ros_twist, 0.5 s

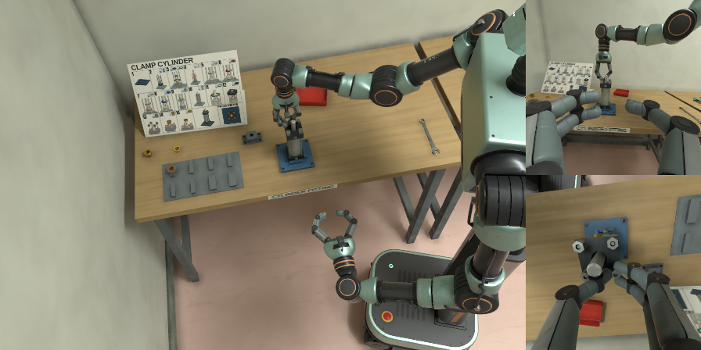R 622 -260 1041, 0 0 -100, 95 31 0, 2, tips 0 -10 146, 12 9 146, -12 8 147. L 422 95 1080, 37 -92 11, -93 -37 0, 29, tips 0 24 129, 12 -23 131, -12 -23 131. Base. Camera 371 761 2317, 19 -52 -84, -97 -21 -9

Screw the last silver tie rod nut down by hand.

right_twist: {linear: {x: 0.000, y: 0.001, z: 0.000}, angular: {x: 0.00, y: -0.01, z: -0.04}}
right_gripper: {position: 0.012}
right_thumb: {thumb_x: 0.000, thumb_y: -0.023, thumb_z: 0.007}
right_index: {index_x: 0.000, index_y: 0.022, index_z: 0.004}
right_middle: {middle_x: 0.000, middle_y: 0.025, middle_z: 0.006}
left_twist: {linear: {x: 0.000, y: 0.000, z: 0.000}, angular: {x: 0.00, y: 0.00, z: 0.00}}
left_gripper: {position: 0.029}
left_thumb: {thumb_x: 0.000, thumb_y: 0.000, thumb_z: 0.000}
left_index: {index_x: 0.000, index_y: 0.000, index_z: 0.000}
left_middle: {middle_x: 0.000, middle_y: 0.000, middle_z: 0.000}
cmd_vel: {linear: {x: 0.000, y: 0.000}, angular: {z: 0.000}}
